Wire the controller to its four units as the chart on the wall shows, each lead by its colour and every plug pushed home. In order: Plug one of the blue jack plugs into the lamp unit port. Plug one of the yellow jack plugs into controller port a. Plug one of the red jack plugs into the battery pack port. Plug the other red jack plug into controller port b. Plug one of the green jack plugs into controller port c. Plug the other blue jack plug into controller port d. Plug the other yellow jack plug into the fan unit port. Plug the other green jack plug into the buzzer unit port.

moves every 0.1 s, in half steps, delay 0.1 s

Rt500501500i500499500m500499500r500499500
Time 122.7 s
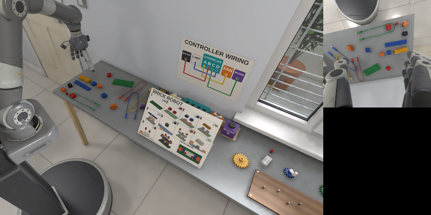C547 R391679507501600501432500574152t500408676i530590678m500590678r470590678e377565420

Rt500502501
Rt500507503i500496501m500496501r500496501
Rt500504500i500496500m500496500r500496500
R501500498500502500500t500504499i500495500m500495500r500495500
Rt500508498i500490499m500490499r500490499
R499498497500504500500t500508498i500490499m500490499r500490499
Rt500509499i500490499m500490499r500490499
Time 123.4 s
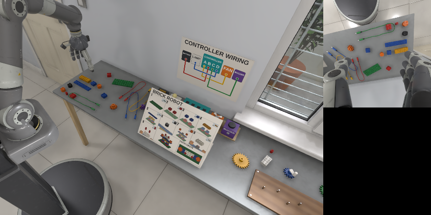C547 R391679507501600501433500574143t500415677i530582679m500582679r470582679e377565420

R501500498500502500500t500507500i500489500m500489500r500489500
R503500497500504500500t500507500i500488500m500488500r500488500
Rt500507500i500488500m500488500r500488500
R503498492500506500500t500507500i500488500m500488500r500488500
R507496487500512500500t500508500i500488500m500488500r500488500
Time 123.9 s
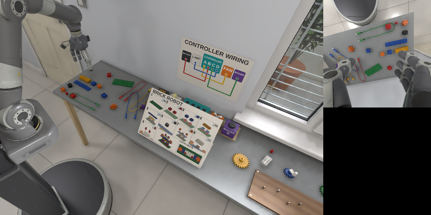C547 R392679507501600501435500576113t500427676i530564678m500564678r470564678e377565419

R516488474500520500500t500509499i500488500m500488500r500488500
R525480458500530500500t500510499i500488500m500488500r500488500
R536472441498540499500t500510500i500490500m500490500r500490500
R546466425494550498500t500511500i500495500m500495500r500495500
R551462416489552496500t500511500i500496500m500496500r500496500
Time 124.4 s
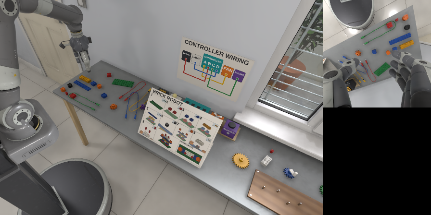C547 R397675497502600500455501589085t500439676i530547678m500547678r470547678e374561412

R551460410482550496500t500511500
R550462412473548497500t500501500i500499500
R550464418466546499500t500508499i500494499m500494499r500494499
R546468429461546501500t500504500i500499500m500499500r500499500
R540472436459546502500t500505500m500501500r500501500
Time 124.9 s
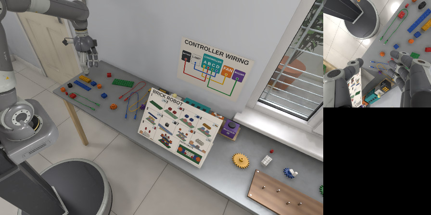C547 R410664473501598482501518598070t500449676i530543678m500542678r470542678e372558403

R534476446464540506500t500505500i500499500m500499500r500499500
R527482459469534508500t500502500i500502500m500502500r500502500
R518490474476526507500
R511496487483516505500i500502500
R504498495490508503500
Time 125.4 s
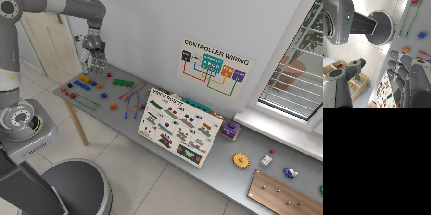C547 R418658459485589457532546583064t500455676i530542678m500542678r470542678e380562410

R501498496
hold
hold
hold
B500500498
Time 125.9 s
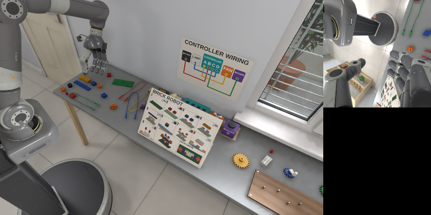C547 R419657458482587454534549580064t500455676i530543678m500543678r470543678e381563412

B501500494
B503500487
B504500480
B505500473
R503500499 B506500467
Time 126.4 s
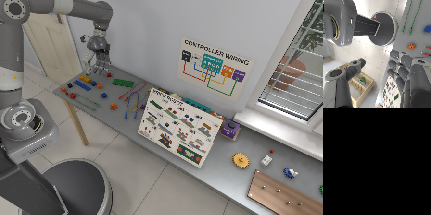C547 R423657455480587455538549578064t500455676i530543678m500543678r470543678e384563412

B507500461
B508500456
B510500450
B511499445
B511499440
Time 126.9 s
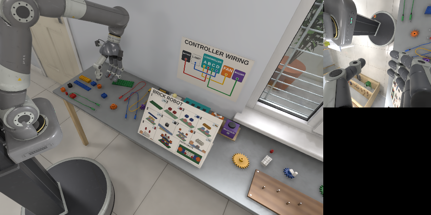C547 R440657445473587459550549571064t500455676i530543678m500543678r470543678e393563408

B512499436
B513499433
B514499429
R501500498 B514499425
B515499422
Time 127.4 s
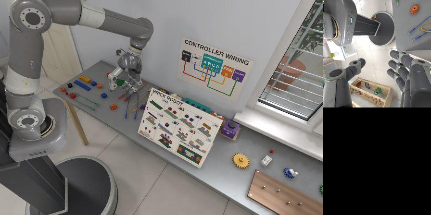C547 R462657423463587467567549556064t500455676i530543678m500543678r470543678e407563400

B515499420
B516499418
B516499417
B516499417
B516499416
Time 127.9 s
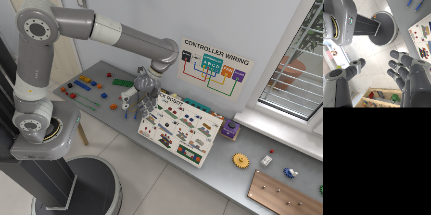C547 R480657390455587480581550532064t500455676i530543678m500543678r470543678e421563386

B516499416
B515498417
B515498419
B515498422
B515499424
